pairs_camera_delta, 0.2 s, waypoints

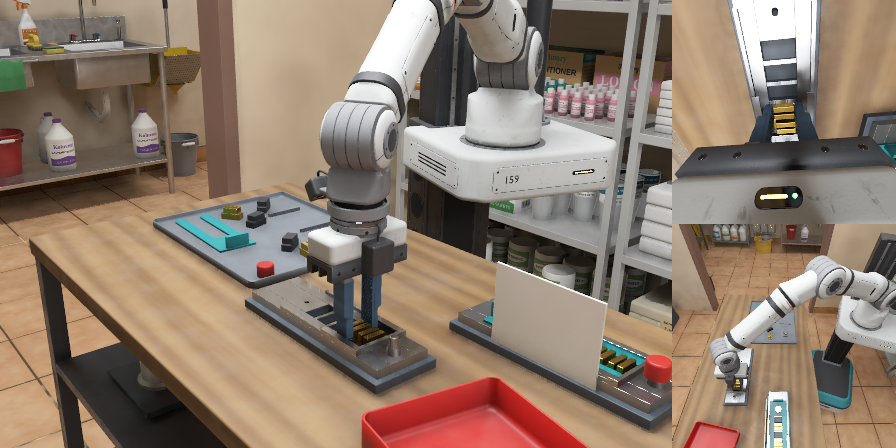R 25 116 851, 0 94 34, 79 -21 58, 26. Base. Camera 1316, 0 -94 -34

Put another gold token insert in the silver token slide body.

position x=+0 y=+1 z=+0 rotation rx=+0.0 ry=+0.5 rz=+0.2 grip=+15 | base forward=+0 left=+0 turn_left=+0.0
